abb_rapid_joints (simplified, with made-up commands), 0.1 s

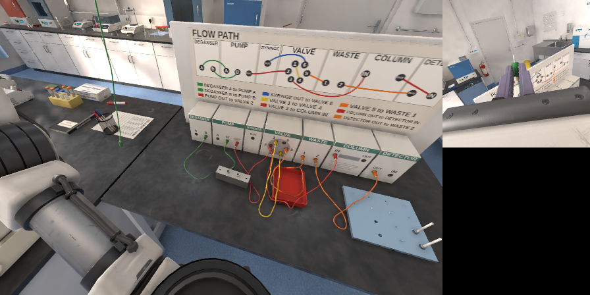R joints -53 107 24 49 -129 -80 31, 755 147 789, 49 -87 6, -87 -49 0, 11. Torso joints 684. Base. Head -8 44. Camera 251 -11 659, 71 -10 -69, -14 -99 0
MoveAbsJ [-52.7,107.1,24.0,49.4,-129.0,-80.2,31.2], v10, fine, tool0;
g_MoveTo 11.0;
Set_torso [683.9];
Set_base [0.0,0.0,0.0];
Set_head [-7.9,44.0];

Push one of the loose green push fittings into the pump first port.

MoveAbsJ [-51.3,110.5,24.9,39.5,-127.5,-85.2,36.0], v400, fine, tool0;
g_MoveTo 0.1;
Set_base [-0.2,-0.1,0.0];
